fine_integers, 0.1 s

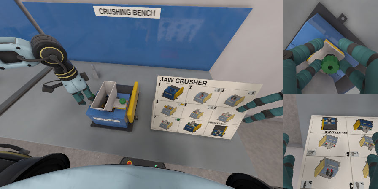R 283 -368 271, 0 0 -100, 0 100 0, 112, tips 19 -66 131, 19 66 131, -19 66 131, -19 -66 131. L 353 279 189, 0 0 -100, 78 62 0, 19, tips 19 18 131, 19 -17 131, -19 -20 132, -19 20 132. Camera 126 6 542, 60 5 -79, 9 -100 0
28348,-36843,27098,10,-31399,10,11170,1857,-6588,13114,1857,6574,13120,-1857,6572,13120,-1857,-6572,13120,35345,27876,18854,-13613,-28281,28,1878,1857,1771,13120,1857,-1727,13105,-1857,-2013,13206,-1857,1992,13154

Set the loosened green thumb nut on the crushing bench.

28391,-36849,27075,6,-31393,-6,11170,1857,-6583,13117,1857,6567,13123,-1857,6567,13123,-1857,-6567,13123,35349,27937,19113,-13621,-28282,27,1926,1857,1790,13125,1857,-1760,13115,-1857,-813,12809,-1857,992,12854
